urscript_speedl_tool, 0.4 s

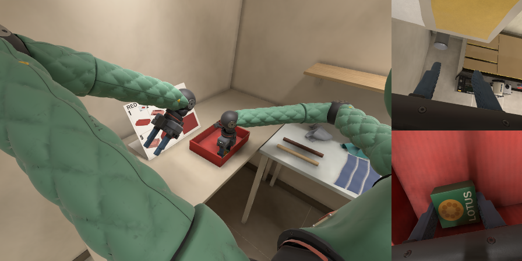R 175 678 756, 0 100 0, 64 0 77, 57. L -142 451 521, -52 65 -56, 73 -1 -68, 50. Base. Camera 701, 2 58 82, 100 -3 0

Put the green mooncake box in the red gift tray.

speedl(in_tool([0.000, 0.000, 0.000, 0.00, 0.00, 0.00]), a=5) # right
rq_move(83) # right
speedl(in_tool([0.000, 0.000, 0.000, 0.00, 0.00, 0.00]), a=5) # left
rq_move(139) # left
set_base([0.000, 0.000, 0.000])
